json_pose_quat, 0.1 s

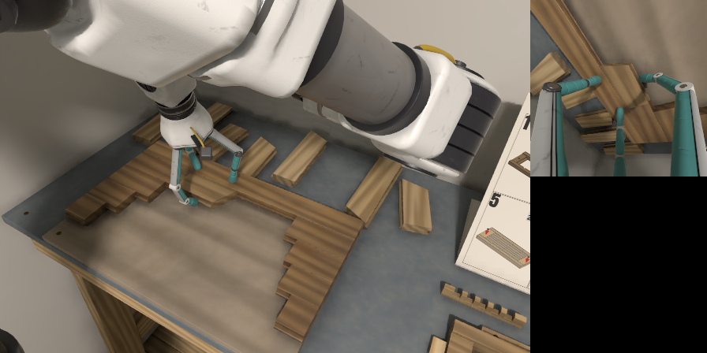R 437 -170 40, 27 -11 -96, -10 98 -14, 81, tips 0 -45 199, 44 25 199, -38 26 200. Base. Camera -146 -335 563, 76 7 -65, 12 -99 3
{"arm": {"position": [0.437, -0.170, 0.040], "rotation": [0.131, -0.061, 0.987, -0.065], "gripper": 0.081, "thumb": [0.000, -0.045, 0.199], "index": [0.044, 0.025, 0.199], "middle": [-0.038, 0.026, 0.200]}, "base": [0.000, 0.000, 0.000]}

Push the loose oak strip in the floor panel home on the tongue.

{"arm": {"position": [0.431, -0.167, 0.043], "rotation": [0.135, -0.059, 0.987, -0.066], "gripper": 0.088, "thumb": [0.000, -0.050, 0.199], "index": [0.043, 0.025, 0.199], "middle": [-0.043, 0.025, 0.200]}}
